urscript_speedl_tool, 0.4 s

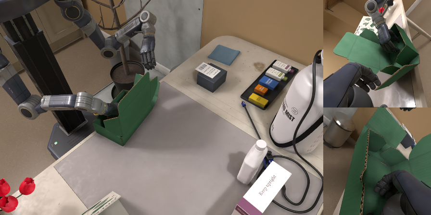R -259 950 725, 11 99 -12, 81 -2 58, 45, tips 15 18 124, 21 77 126, 4 78 125, -13 78 121, -28 80 109. L -105 826 981, 27 90 -35, 34 25 91, 39, tips 15 -19 124, 21 -73 125, 4 -74 126, -12 -74 122, -28 -76 109. Base. Camera 1719, -5 76 64, 100 6 0

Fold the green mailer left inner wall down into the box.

speedl(in_tool([0.000, 0.000, 0.000, 0.00, 0.00, 0.00]), a=5) # right
rq_move(143) # right
set_thumb([0.001, -0.003, 0.000]) # right
set_index([0.000, 0.000, 0.000]) # right
set_middle([0.000, 0.000, 0.000]) # right
set_ring([0.000, 0.000, 0.000]) # right
set_little([0.000, 0.000, 0.000]) # right
speedl(in_tool([0.026, 0.039, 0.092, 0.13, 0.09, -0.27]), a=5) # left
rq_move(150) # left
set_thumb([0.000, 0.000, 0.000]) # left
set_index([0.000, 0.000, 0.000]) # left
set_middle([0.000, 0.000, 0.000]) # left
set_ring([0.000, 0.000, 0.000]) # left
set_little([0.000, 0.000, 0.000]) # left
set_base([0.000, 0.000, 0.000])
